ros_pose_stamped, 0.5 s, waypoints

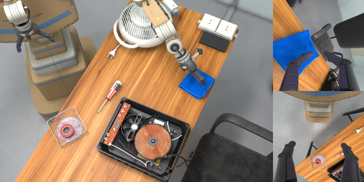R 284 5 261, 0 0 -100, 0 100 0, 126, tips 0 -74 146, 0 74 147. L 602 663 81, 57 40 -72, 74 11 66, 28, tips 0 22 146, 0 -22 146. Camera 1157 239 1488, -39 8 -92, 30 95 -4
right_pose: {position: {x: 0.2843, y: 0.0054, z: 0.2612}, orientation: {x: 0.000, y: -1.000, z: 0.001, w: 0.001}}
right_gripper: {position: 0.1261}
right_thumb: {thumb_x: 0.0000, thumb_y: -0.0744, thumb_z: 0.1461}
right_index: {index_x: 0.0000, index_y: 0.0736, index_z: 0.1467}
left_pose: {position: {x: 0.6021, y: 0.6631, z: 0.0812}, orientation: {x: 0.560, y: 0.737, z: 0.360, w: 0.115}}
left_gripper: {position: 0.0280}
left_thumb: {thumb_x: 0.0000, thumb_y: 0.0221, thumb_z: 0.1463}
left_index: {index_x: 0.0000, index_y: -0.0225, index_z: 0.1465}

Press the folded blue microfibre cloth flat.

right_pose: {position: {x: 0.2840, y: 0.0046, z: 0.2613}, orientation: {x: 0.000, y: -1.000, z: 0.001, w: 0.001}}
left_pose: {position: {x: 0.6105, y: 0.6562, z: 0.0812}, orientation: {x: 0.682, y: 0.621, z: 0.385, w: 0.037}}
left_gripper: {position: 0.0260}
left_thumb: {thumb_x: 0.0000, thumb_y: 0.0211, thumb_z: 0.1463}
left_index: {index_x: 0.0000, index_y: -0.0213, index_z: 0.1464}
